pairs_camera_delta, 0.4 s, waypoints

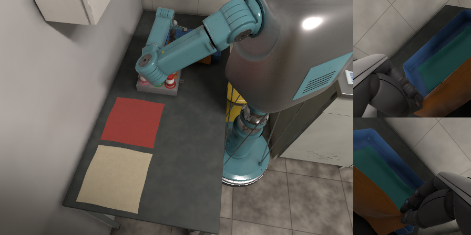R 167 -367 1134, 4 54 84, 13 -84 54, 0, tips 15 39 126, 24 50 125, 4 50 127. L -20 -395 1140, 0 53 85, -12 84 -52, 0, tips 11 -34 123, 19 -40 121, 5 -47 125. Base. Camera 885, 0 -54 -84

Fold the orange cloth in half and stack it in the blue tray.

R: position x=+2 y=-3 z=+5 grip=+1 thumb thumb_x=+2 thumb_y=+26 thumb_z=-11 index index_x=-4 index_y=-13 index_z=-6 middle middle_x=+0 middle_y=-11 middle_z=-5 | L: position x=+2 y=-4 z=+5 thumb thumb_x=+5 thumb_y=-17 thumb_z=-6 index index_x=+0 index_y=+5 index_z=-2 middle middle_x=+0 middle_y=+6 middle_z=-3 | base forward=+0 left=+0 turn_left=+0.0
